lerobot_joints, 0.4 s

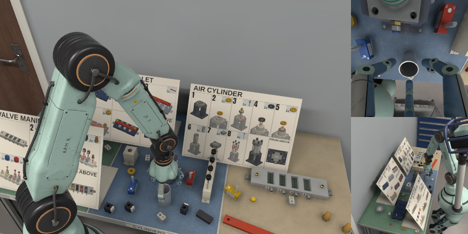R joints 40 17 134 12 24 63, 246 -223 82, -1 0 -100, -41 -91 0, 62, tips 0 -41 147, 33 19 146, -33 19 147. Torso joints 283. Base. Camera -355 -417 979, 72 18 -67, 25 -97 0
{"j1.pos": 40.1, "j2.pos": 17.2, "j3.pos": 134.3, "j4.pos": 11.6, "j5.pos": 23.5, "j6.pos": 63.4, "grip.pos": 44, "thumb_x.pos": 0.0, "thumb_y.pos": -40.9, "thumb_z.pos": 146.8, "index_x.pos": 32.9, "index_y.pos": 19.2, "index_z.pos": 146.5, "middle_x.pos": -33.0, "middle_y.pos": 18.7, "middle_z.pos": 146.6, "t1.pos": 283.3, "forward.pos": 0.0, "left.pos": 0.0, "turn_left.pos": 0.0}

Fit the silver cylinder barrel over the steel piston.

{"j1.pos": 39.9, "j2.pos": 20.1, "j3.pos": 134.2, "j4.pos": 13.2, "j5.pos": 21.0, "j6.pos": 61.9, "grip.pos": 43, "thumb_x.pos": 0.0, "thumb_y.pos": -39.2, "thumb_z.pos": 146.8, "index_x.pos": 33.8, "index_y.pos": 19.9, "index_z.pos": 146.6, "middle_x.pos": -33.9, "middle_y.pos": 19.0, "middle_z.pos": 146.8, "t1.pos": 283.3, "forward.pos": 0.0, "left.pos": 0.1, "turn_left.pos": 0.0}
